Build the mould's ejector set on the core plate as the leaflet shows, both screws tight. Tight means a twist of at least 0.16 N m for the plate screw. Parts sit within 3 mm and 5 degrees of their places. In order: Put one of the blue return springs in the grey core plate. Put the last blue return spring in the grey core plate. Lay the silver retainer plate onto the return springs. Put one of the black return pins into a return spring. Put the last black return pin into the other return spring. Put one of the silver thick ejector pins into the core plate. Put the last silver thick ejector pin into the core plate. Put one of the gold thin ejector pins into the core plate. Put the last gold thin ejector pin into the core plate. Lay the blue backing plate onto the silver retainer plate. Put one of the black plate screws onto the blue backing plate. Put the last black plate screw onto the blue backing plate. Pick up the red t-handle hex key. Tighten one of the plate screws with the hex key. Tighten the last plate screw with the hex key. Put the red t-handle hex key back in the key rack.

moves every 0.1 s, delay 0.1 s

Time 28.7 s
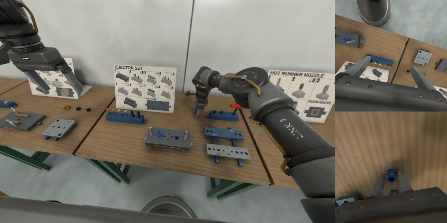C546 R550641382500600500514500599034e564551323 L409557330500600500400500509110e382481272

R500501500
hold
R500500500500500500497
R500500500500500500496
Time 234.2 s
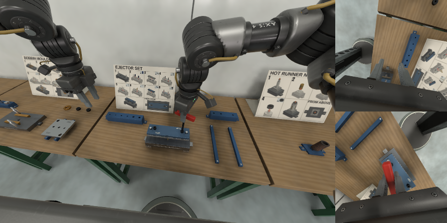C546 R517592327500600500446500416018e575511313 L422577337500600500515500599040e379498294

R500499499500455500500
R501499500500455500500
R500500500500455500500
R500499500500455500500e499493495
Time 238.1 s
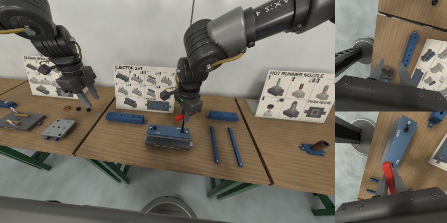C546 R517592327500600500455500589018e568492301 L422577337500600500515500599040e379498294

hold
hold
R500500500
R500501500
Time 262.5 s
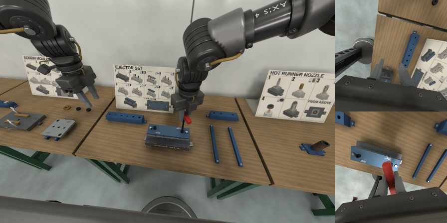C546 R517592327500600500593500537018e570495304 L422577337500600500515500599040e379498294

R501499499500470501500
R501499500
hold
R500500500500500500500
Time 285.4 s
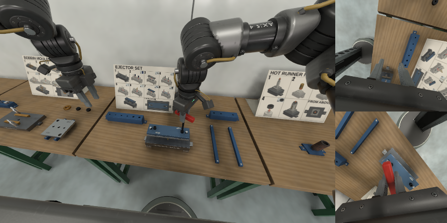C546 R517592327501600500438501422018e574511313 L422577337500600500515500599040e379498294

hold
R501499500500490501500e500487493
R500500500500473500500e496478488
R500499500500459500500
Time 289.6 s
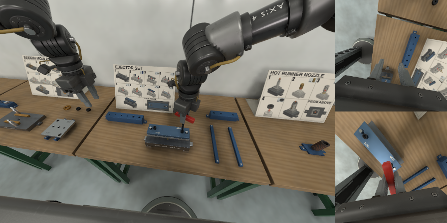C546 R517594327501600500557500582018e568494303 L422577337500600500515500599040e379498294

R500503500
R501503499500505501500
R501503499500516501500
R501503499500526501500
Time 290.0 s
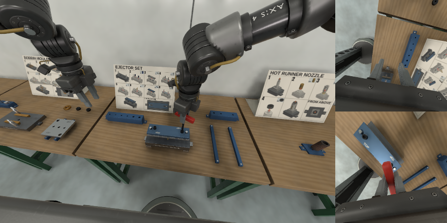C546 R517594327500600500560500580018e568494303 L422577337500600500515500599040e379498294

R500504500499530500500
R500503500499530500500
R500503500499530500500
R500504500499530500500
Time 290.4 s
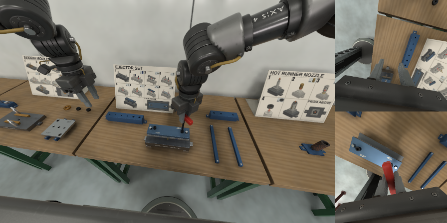C546 R517594327500600500586500551018e570496305 L422577337500600500515500599040e379498294

R500504500499530500500
R500503500500530500500
R501503500500530500500
R501503500500530500500
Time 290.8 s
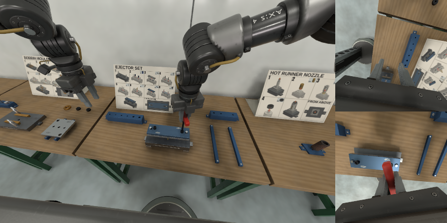C546 R517594327500600500599500514018e571498306 L422577337500600500515500599040e379498294

R501504500500531500500
R501504500500531500500
R501503501499530500500
R501503501499530500500
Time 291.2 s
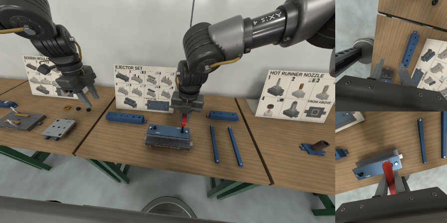C546 R517594327500600501596500473018e572501308 L422577337500600500515500599040e379498294

R501503501499530500500
R501504500500530500500
R501504500500531500500
R501503500500531500500
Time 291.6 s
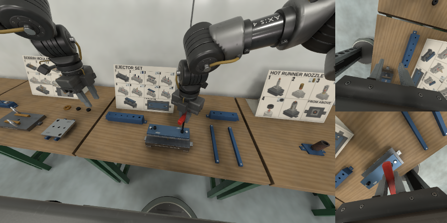C546 R517594327500600500579500438018e573503309 L422577337500600500515500599040e379498294

R501503500500531500500
R500504500500530499500
R500504500500530499500
R501504500500530500500
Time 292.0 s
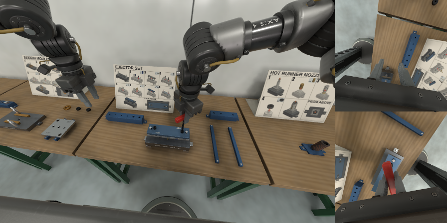C546 R517594327500600500548500412018e574505310 L422577337500600500515500599040e379498294

R501503500500531500500
R501503501499531500500
R501504501499531500500
R501504500500530500500
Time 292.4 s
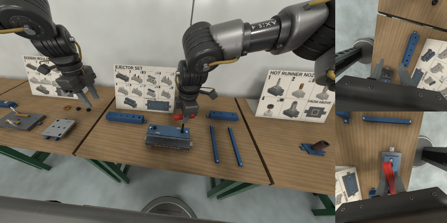C546 R517594327500600500510500400018e574507311 L422577337500600500515500599040e379498294

R501503500500530500500
R501503500500530500500
R501504500500530500500
R501504500500530500500
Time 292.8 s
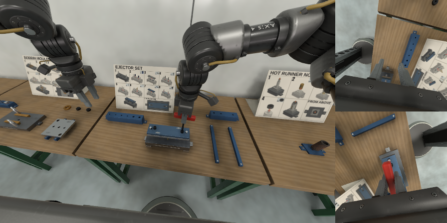C546 R517594327500600500470500405018e575509312 L422577337500600500515500599040e379498294

R501504500500530500500
R501501501499523500500
R501498501499511500500
R501498500500501500500
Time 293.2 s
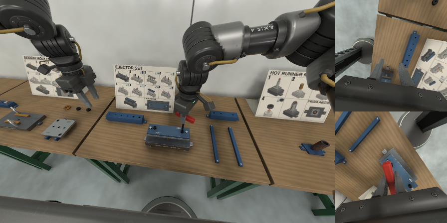C546 R517594327500600500440500420018e576511313 L422577337500600500515500599040e379498294

R500498499501496499500
R500498499501496499500
R500497499
R500497500
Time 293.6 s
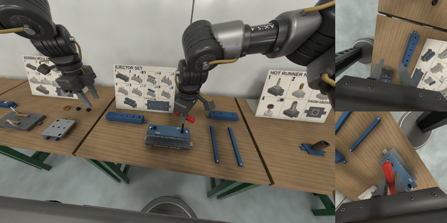C546 R517593327500600501443501418018e575511313 L422577337500600500515500599040e379498294

R500497500
R500497500
hold
hold
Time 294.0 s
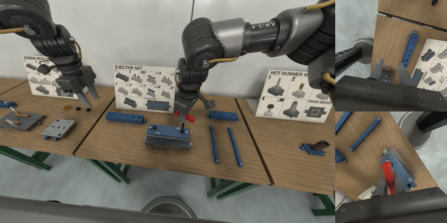C546 R517592327500600500443501418018e575510312 L422577337500600500515500599040e379498293

hold
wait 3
Re500496498
R500500500500497500500e499492496
R500499500500482500500e496480489
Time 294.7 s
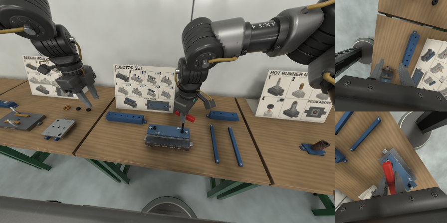C546 R517592327500600501443501418018e575510312 L422577337500600500515500599040e379498294

R500499499500466500500e495478488
R501499499500455500500
R501499499500453500500
R501500500500453500500
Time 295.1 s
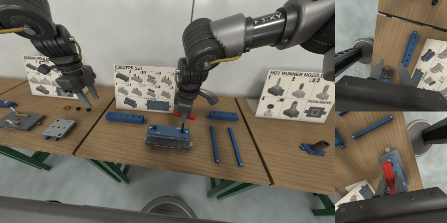C546 R517592327500600501477501403018e573503309 L422577337500600500515500599040e379498294

R500500500500452500500
R500500500500452500500
R500499499500453500500
R500499500500453500500
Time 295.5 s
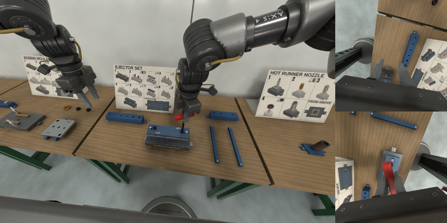C546 R517592327500600500540500408018e573502308 L422577337500600500515500599040e379498293

R500499500500452500500
R500499500500452500500e495492495
R500500500500452500500
R500500500500453500500
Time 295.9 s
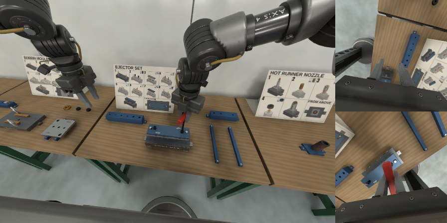C546 R517592327500600500583500444018e572499306 L422577337500600500515500599040e379498294

R500500500500452500500e496492494
R500499500500453500500
R500499499500453500500
R500499499500453500500
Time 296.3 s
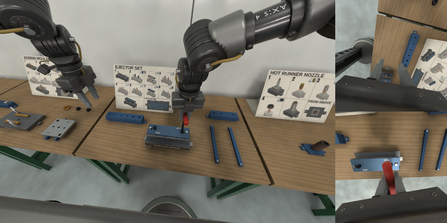C546 R517592327500600500599500512018e570496304 L422577337500600500515500599040e379498294

R500499500500452500500
R500500500500452500500e495492494
R500499500500455500500
R500499500500471500500
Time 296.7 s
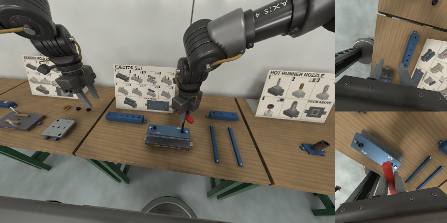C546 R517592327500600500572500570018e569494303 L422577337500600500515500599040e379498294

R500499500500487500500
hold
hold
hold
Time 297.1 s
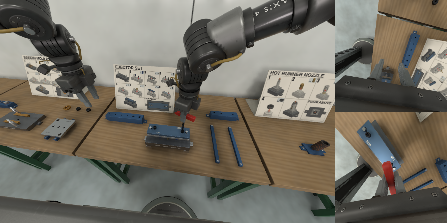C546 R517592327500600500551500586018e568493302 L422577337500600500515500599040e379498294

hold
R500500499
R500501499
R501502499
R501502500
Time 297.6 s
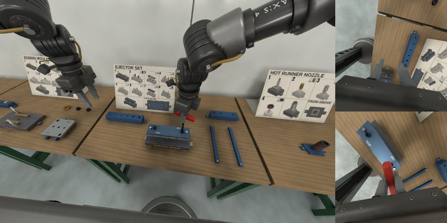C546 R517592327500600500552500586018e568493302 L422577337500600500515500599040e379498294

R500502499
R500503499
hold
R500502500
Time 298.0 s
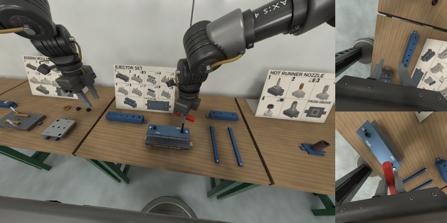C546 R517593327500600500552499586018e568493302 L422576337500600500515500599040e379498294

hold
hold
hold
R500502499
R500500500
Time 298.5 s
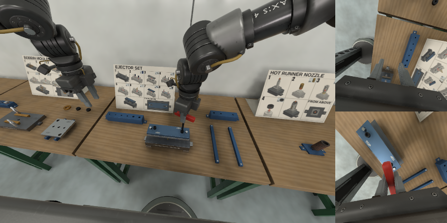C546 R517593327500600500552500586018e568493302 L422577337500600500515500599040e379498294

hold
hold
hold
hold
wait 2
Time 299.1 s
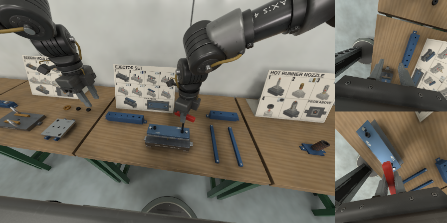C546 R517593327500600500552500586018e568493302 L422576337500600500515500599040e379498294

R500501500
hold
R500501500500502500500
R500502500500505500500
R500502500500508500500
R500501500500509500500
R500499500500509500500
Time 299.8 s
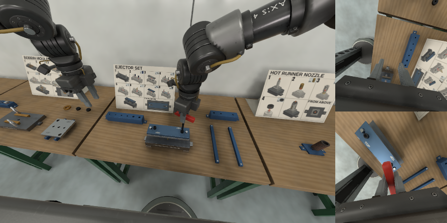C546 R517593327500600500556500583018e568494302 L422576337500600500515500599040e379498294

R500500500500509500500
R500501500500509500500
R500502500500509500500
R500501500500509500500
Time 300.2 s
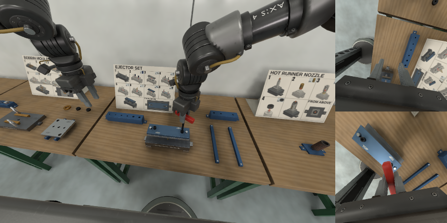C546 R517593327501600500566500575018e568494303 L422576337500600500515500599040e379498294

R500501500500509500500
R501501500500509501500
R501501499501509501500
R500499500500497500500
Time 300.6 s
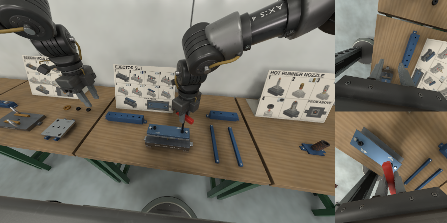C546 R517594327500600500575500567018e569495304 L422577337500600500515500599040e379498294

hold
hold
hold
hold
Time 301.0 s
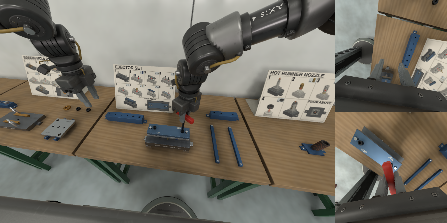C546 R517594327501600499573500568018e569495304 L422577337500600500515500599040e379498293

R500500499
R500501499
R500502500
R500502500
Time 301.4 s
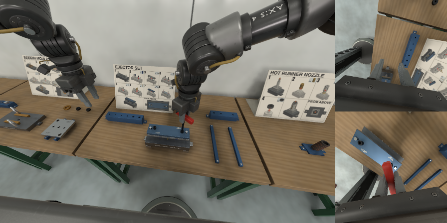C546 R517594327501600500573500568018e568495304 L422576337500600500515500599040e379498294

R500503500
hold
R500502500
hold
R501502500
hold
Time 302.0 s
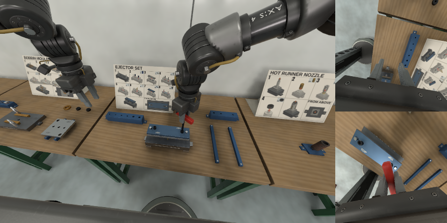C546 R517594327501600500573500568018e568495304 L422577337500600500515500599040e379498294

hold
hold
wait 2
R500503499
hold
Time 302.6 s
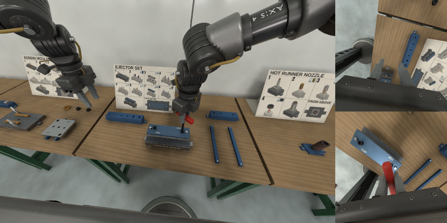C546 R517594327500600500573500568018e569495304 L422577337500600500515500599040e379498294

R501504499500507500500
R500504499500519500500
R501504501499529500500
R501503501499533500500
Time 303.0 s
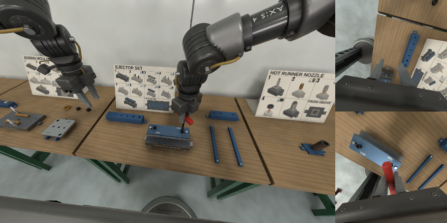C546 R517594327501600501583499556018e569496304 L422576337500600500515500599040e379498294

R501503500500534500500
R501504500500534500500
R501504500500534500500
R501503500500534500500
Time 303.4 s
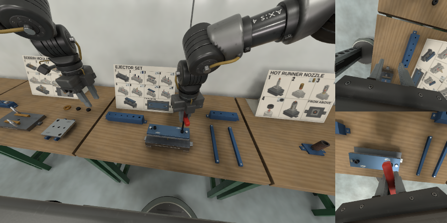C546 R517594327500600500599500515018e571498306 L422576337500600500515500599040e379498294

R500503500500534499500
R500504500500534499500
R501504500500534500500
R501504500500534500500
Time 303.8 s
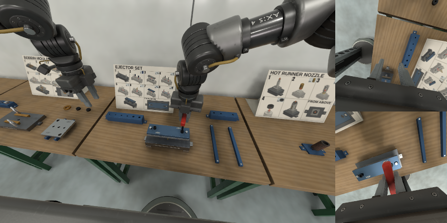C546 R517594327501600500596499470018e571501308 L422577337500600500515500599040e379498294

R501503500500534500500
R501503500500535500500
R500500501500495500500
hold
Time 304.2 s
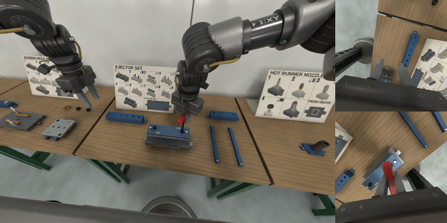C546 R517594327500600500576500435018e573503309 L422577337500600500515500599040e379498294

hold
hold
R500500500
hold
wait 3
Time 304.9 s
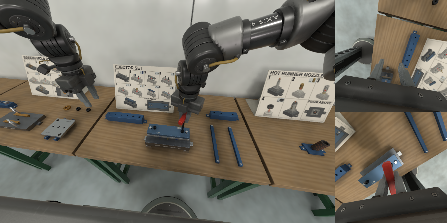C546 R517594327500600500586500449018e573503309 L422576337500600500515500599040e379498294

hold
R500500500500500500500
hold
R500500500500501500500
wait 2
R500500501500501500500
hold
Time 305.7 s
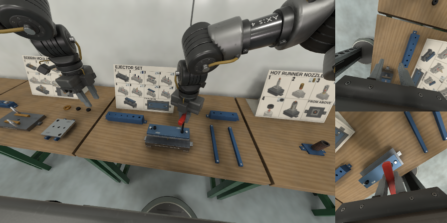C546 R517594327500600500586500448018e573503309 L422576337500600500515500599040e379498294

R500500500501501500500
R500500500501501500500
hold
R500500501500501500500
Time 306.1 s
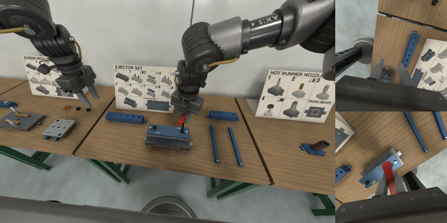C546 R517594327501600500585500447018e572503309 L422576337500600500515500599040e379498294

hold
R500500500501502500500
hold
hold
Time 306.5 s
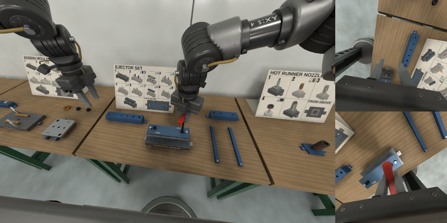C546 R517594327501600500584499446018e572503309 L422576337500600500515500599040e379498294

R501500500500501501500
hold
R500500500500501500500
hold
